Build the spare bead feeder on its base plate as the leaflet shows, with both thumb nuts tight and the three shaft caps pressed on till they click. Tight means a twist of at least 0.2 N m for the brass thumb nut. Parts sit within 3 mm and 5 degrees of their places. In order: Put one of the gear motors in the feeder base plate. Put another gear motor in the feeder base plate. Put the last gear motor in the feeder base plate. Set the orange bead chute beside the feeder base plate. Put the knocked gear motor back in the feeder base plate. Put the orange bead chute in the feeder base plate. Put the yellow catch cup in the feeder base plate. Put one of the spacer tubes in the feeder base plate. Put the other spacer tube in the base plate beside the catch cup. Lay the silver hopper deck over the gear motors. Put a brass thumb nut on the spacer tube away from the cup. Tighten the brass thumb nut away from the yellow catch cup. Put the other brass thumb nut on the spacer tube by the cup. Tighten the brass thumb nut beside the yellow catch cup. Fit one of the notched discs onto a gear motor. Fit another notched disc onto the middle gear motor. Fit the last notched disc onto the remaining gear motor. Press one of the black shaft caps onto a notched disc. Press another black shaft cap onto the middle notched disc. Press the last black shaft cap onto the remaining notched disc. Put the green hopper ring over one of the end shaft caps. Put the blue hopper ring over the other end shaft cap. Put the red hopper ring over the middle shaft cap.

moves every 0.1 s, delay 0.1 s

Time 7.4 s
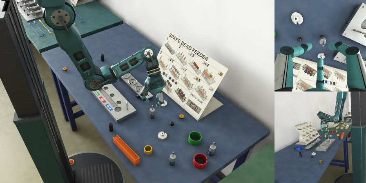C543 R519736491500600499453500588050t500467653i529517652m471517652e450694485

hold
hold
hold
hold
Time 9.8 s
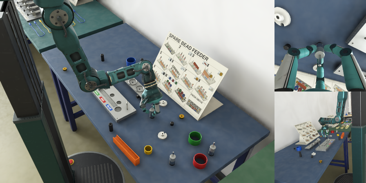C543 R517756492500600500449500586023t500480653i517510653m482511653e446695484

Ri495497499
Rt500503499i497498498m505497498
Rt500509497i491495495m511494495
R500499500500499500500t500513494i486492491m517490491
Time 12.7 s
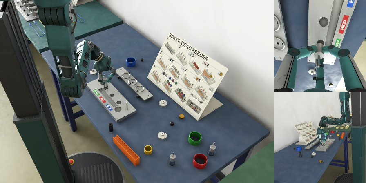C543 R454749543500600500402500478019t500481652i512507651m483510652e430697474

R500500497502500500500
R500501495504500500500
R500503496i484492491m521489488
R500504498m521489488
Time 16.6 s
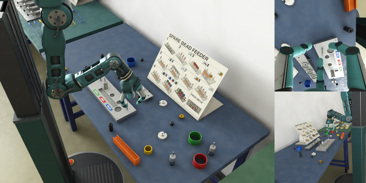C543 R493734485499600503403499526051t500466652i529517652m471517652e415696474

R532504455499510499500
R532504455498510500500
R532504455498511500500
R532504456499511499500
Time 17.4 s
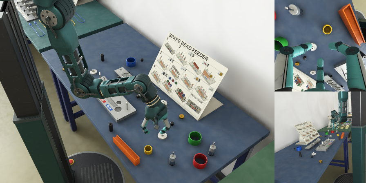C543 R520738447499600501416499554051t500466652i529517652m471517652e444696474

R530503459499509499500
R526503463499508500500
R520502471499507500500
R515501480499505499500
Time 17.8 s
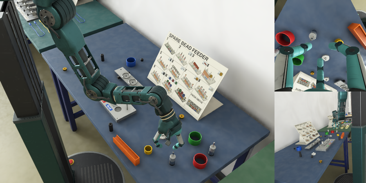C543 R532739429499600501424499565051t500466652i529517652m471517652e459691466

R508500490499503499500
hold
R500500500
hold
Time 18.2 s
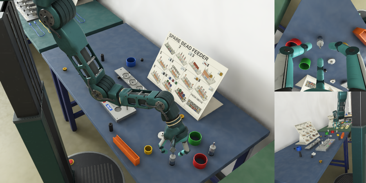C543 R537739423500600500427500569051t500466652i529517652m471517652e464689463

R500502500t500502500i499499500m502499500
R500512501t500505500i496498500m504497500
R500525502
R500532501t500505500i496498500m504498500
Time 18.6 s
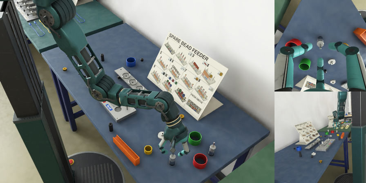C543 R537741423500600500427500569047t500468652i528516652m472516652e464689463

R500533501t500505500i496498500m504497500
R500525500t500505500i496498500m504498500
R500515500t500505500i496498500m504497500
Rt500505500i496498500m504497500
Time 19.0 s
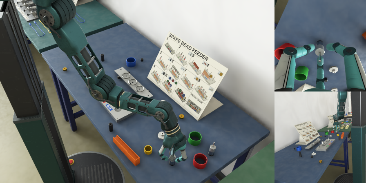C543 R537754424500600500427500569035t500475652i523513652m477513652e464689463

R500501500t500505500i496498500m504497500
Rt500505500i496498500m504497500
Rt500505500i496498500m505497500
Rt500499500i496498500m505497500
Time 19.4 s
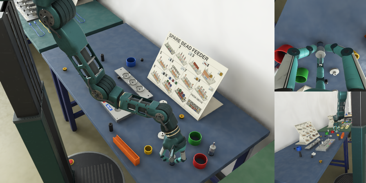C543 R537756424500600500427500569024t500481653i519511652m482510653e464689463

Rt500499499i498499500m500500499
Rt500507497i494496497m507496496
Rt500514494i487493493m514492492
R500499500t500515494i485491491m517490491
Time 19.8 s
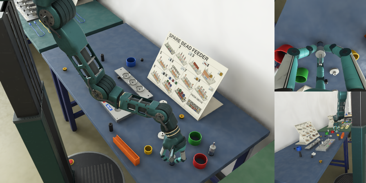C543 R537756424500600500427500569022t500481652i517510653m483510653e464689463

R500496501t500511495i488493493m514492493
R499488507500497500500m513492493
R498481515500493500500
R495480530500490500500
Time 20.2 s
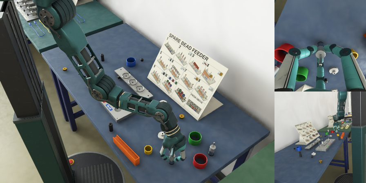C543 R536754425500600500426500568020t500483652i516509652m484509652e463689463

R493484545500488500500t500513494i486491492m515491492
R491490552500487500500t500514494i484490491m516490491
R489494554500486501500t500516493i483489490m518489490
R487497555501486501500i483489490
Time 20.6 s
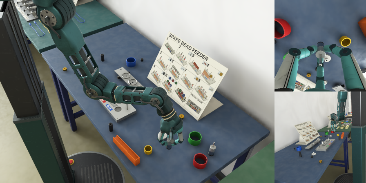C543 R534747442501600499416501554019t500483652i516509652m484509652e455693471

R486498554501486500500i483489490
R484498552501486500500m518489489
R481497551501486500500
R478497550501486501500
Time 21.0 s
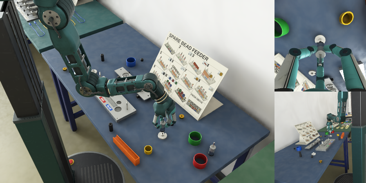C543 R528746465500600499406501535019t500483652i516509652m485509652e445696477

R475497549501487501500
R472497547501487500500
R469498546501486500500
R466498543501486500500
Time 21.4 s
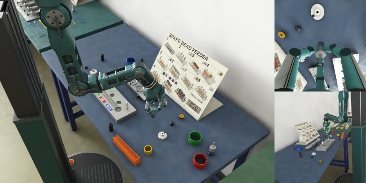C543 R517744487500600499401500515019t500483652i516509652m485509652e435697479

R463497540501486501500
R459497538500486501500
R458498536501487501500i483489490m518489490
R457498533501487501500i483489490m518489490
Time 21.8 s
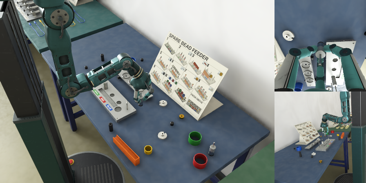C543 R501743504500600499400500494019t500483652i516509652m485509652e425697475

R455498531501486501500t500516492i483489490m518489490
R453499531501486500500i483489490m518489489
R453500529501487500500i483489490m518489489
R457504525501487501500i483489490m518488489
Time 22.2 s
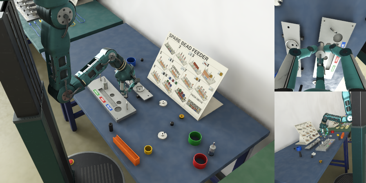C543 R481742518501600499404501474019t500483652i516509652m485509652e420696466

R462509522500488501500i483489490m518488489
R473514516500491501500i483488490m517488489
R485516510501494501500i483488490m517488490
R493512504501497501500i483488490m517488490
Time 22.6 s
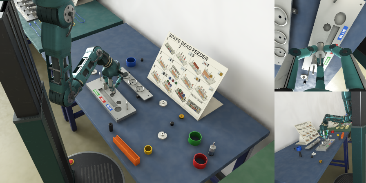C543 R465746527501600499409501458019t500483652i516509652m485509652e423695460

Ri484488490m517488489
Ri484488490m517488489
Ri484488490m517488490
Ri484488490m517488490
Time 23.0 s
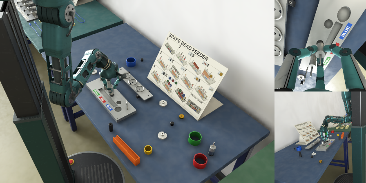C543 R464749528500600500411500455019t500483652i516509652m485509652e423695459

R501500501501500499500i484488490m517488490
R501501501503500498500i484488490m517488490
R500503501i484488490m517488490
R500504500i484488490m517488490
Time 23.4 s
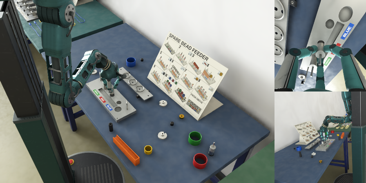C543 R464749529502600502411503455019t500483652i516509652m485509652e423695459

R500505500i484488490m517488490
R500505500i484488490m517488490
R500504500i484488490m517488490
R500504500i484488490m517488490
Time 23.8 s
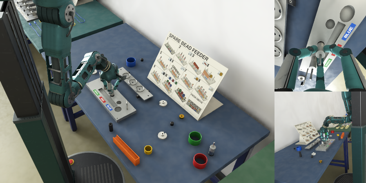C543 R464751529502600502411503455019t500483652i516509652m485509652e423694458

R500505500i484488490m517488490
R500505500i484488490m517488490
Ri484488490m517488490
Ri484488490m517488490
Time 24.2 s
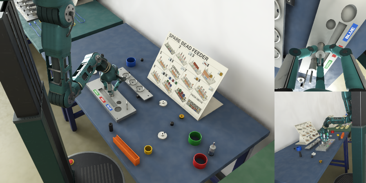C543 R464753529502600502411503455019t500483652i516509652m485509652e423694458

Ri484488490m517488490
Ri484488490m517488490
Rt500513494i487490493m514490492
Rt500505498i495496498m505496498
R500500500t500499500i501500500m499500500
Rt500499500
R500500500t500499500i501501500m499501500
R500498500t500498500i502501500m498501500
R500496500t500494500i504503500m496502500
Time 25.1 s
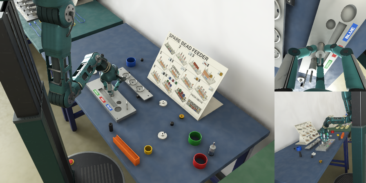C543 R464753529502600502411503455024t500480653i518510652m482510653e423694458

R500487500t500489500i509505500m491505500
R501475500t500488499i511506500m489506499
R503462498500501500500i507504501m492505500
R507454494500503500500t500496500i504502500
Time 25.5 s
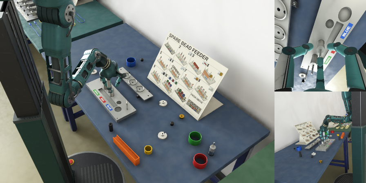C543 R464745529502600503410503456046t500469652i527516652m474515652e423694458

R518458486500508501500
R528468478499514501500
R534477474499518501500
R536485472499519500500
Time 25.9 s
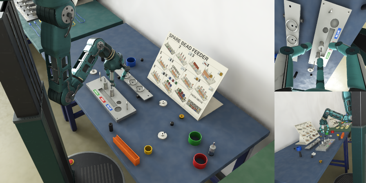C543 R473728522502600503405502470051t500466653i529517652m471517653e421695463

R538490471499519500500
R540491470499519500500
R541491468499519500500
R543491467499518500500
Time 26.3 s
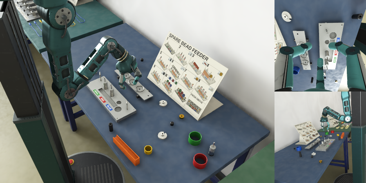C543 R489724509501600502400501497051t500466653i529517652m471517653e423697472

R543491466499516500500
R543491466499515500500
R543491467499513500500
R544490467499512500500
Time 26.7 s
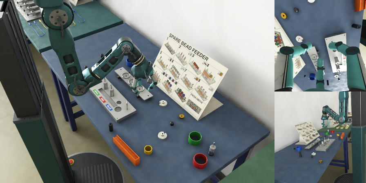C543 R507720494501600502402500521051t500466653i529517652m471517653e434697479

R544490466499511500500
R543490466499510499500
R542490467499508499500
R542490467499507500500
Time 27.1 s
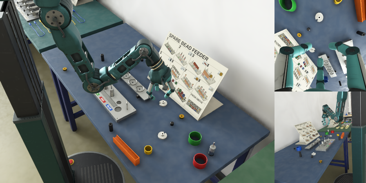C543 R526715480500600501407500536051t500466653i529517652m471517653e452694480

R543490467499507500500
R543490467499506499500
R542490467499505499500
R541490467500504500500
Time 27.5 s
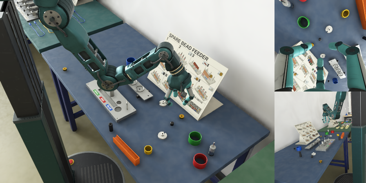C543 R544711465500600501410500544051t500466653i529517652m471517653e470688476

R542490467500504499500
R542490467499503499500
R542490468499503499500
R542490468499503499500
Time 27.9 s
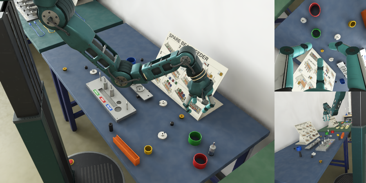C543 R562707451499600500413499549051t500466653i529517652m471517653e485677470

R539491470
R536492474500501499500
R528494479500501499500
R520495485499501499500
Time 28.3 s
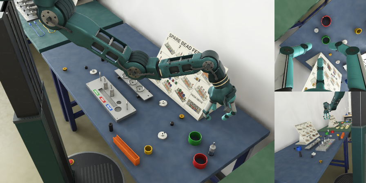C543 R578703438499600501414499551051t500466653i529517652m471517653e499660462

R511498493
R504499499
hold
hold
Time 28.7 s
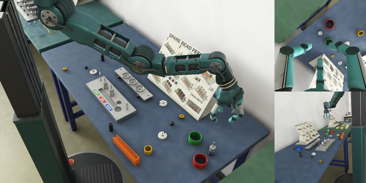C543 R582702435499600500415500552051t500466653i529517652m471517653e504652460

hold
hold
R500501500
R500505500e500506500
R500512500e500513500
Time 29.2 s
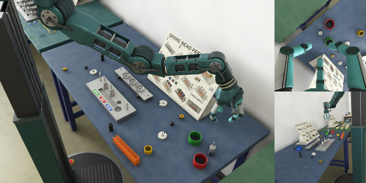C543 R582702435500600500415500552051t500466653i529517652m471517653e504652460

R500518500e500519500
R500523500e500521500
R500528500e499522500
R500526500e499521500
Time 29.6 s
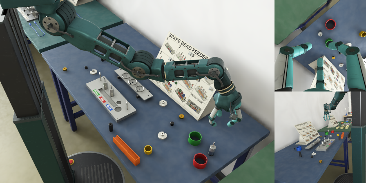C543 R582710435500600500415500552051t500466653i529517652m471517653e504659460

R500521500e500520500
R500517500e500520500
R500518500e500520500
R500520500e500520500
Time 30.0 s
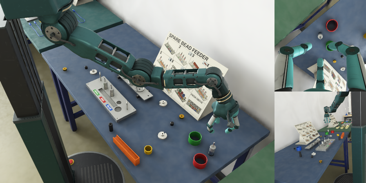C543 R582720435500600500415500552051t500466653i529517652m471517653e504668460

R500521500e500520500
R500520500e500520500
R500519500e500520500
R500519500e500521500
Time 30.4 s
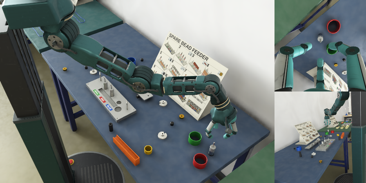C543 R582729435500600500415500552051t500466653i529517652m471517653e504677460

R500521500e500521500
R500520500e500520500
R500515500e500519500
R500508500e500515500
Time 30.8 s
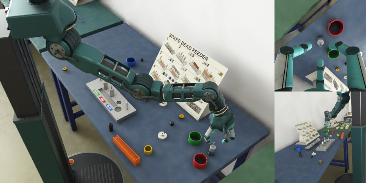C543 R582737435500600500415500552051t500466653i529517652m471517653e504686460

hold
hold
hold
hold
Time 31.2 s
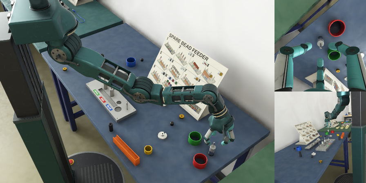C543 R582739435500600500415500552051t500466653i529517652m471517653e504690460

R499515501t500503500i499499500m502499500
R499528502t500506500i496498500m505497500
R499534502
R500532501t500505500i496498500m505497500
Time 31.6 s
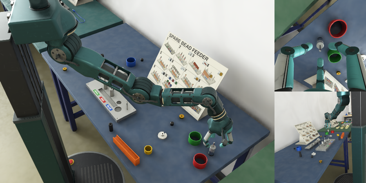C543 R582745435499600500415500552047t500469653i528516652m473516653e503691460

R499524500t500505500i496498500m505497500
R500513500t500505500i496498500m505497500
R500505500t500505500i496498500m505497500
Rt500505500i496498500m505497500
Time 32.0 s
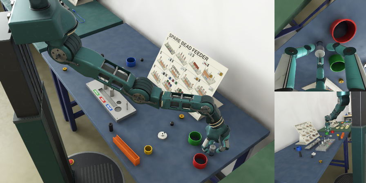C543 R582756436499600500415500552034t500476653i523514652m479512653e503691460

Rt500505500i496498500m505497500
Rt500506500i496498500m505497500
Rt500501499i496498500m503499499
Rt500499499i496498500m500500499
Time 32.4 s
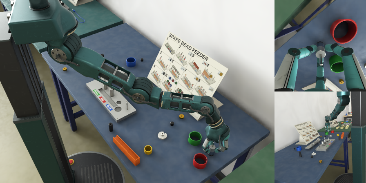C543 R582756436500600500415500552023t500481653i519511652m484509653e503691460

Rt500505498i496498498m506497497
Rt500512496i490494495m513492494
R500498500t500514495i488493493m516491492
R500496500
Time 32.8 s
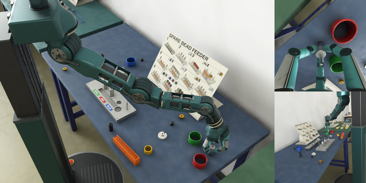C543 R582756436500600500415500552020t500482653i517510652m485509652e503691460

R500490500
R500486500m514491493
R500489500
Rt500513494i486492493m516490492
